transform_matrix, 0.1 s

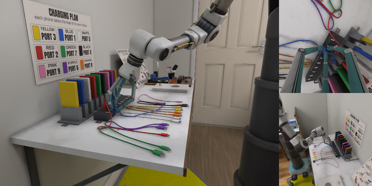R 539 -100 39, 44 -1 -90, 90 -3 44, 14, tips 0 -15 202, 10 6 200, -11 7 200. Base. Camera 214 562 286, 30 -92 -25, -95 -30 -2
matrix: 0.033 0.895 0.444 0.539 0.999 -0.030 -0.013 -0.100 0.001 0.444 -0.896 0.039; gripper: 0.014; thumb: 0.000 -0.015 0.202; index: 0.010 0.006 0.200; middle: -0.011 0.007 0.200
base: 0.000 0.000 0.000

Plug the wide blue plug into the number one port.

matrix: 0.035 0.892 0.451 0.545 0.999 -0.031 -0.017 -0.103 -0.001 0.452 -0.892 0.036; gripper: 0.000; thumb: 0.000 -0.008 0.199; index: 0.006 0.003 0.200; middle: -0.007 0.003 0.199
